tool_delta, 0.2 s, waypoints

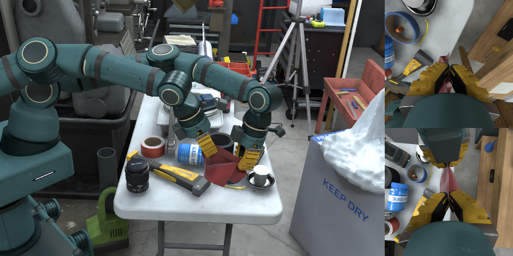R 68 562 856, 48 88 3, 20 -8 -98, 0. L 165 615 869, -19 98 -7, 21 -3 -98, 0. Camera 772, 2 51 86, 100 -4 0

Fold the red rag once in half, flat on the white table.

R500498487499495490499 L485491506496484492499
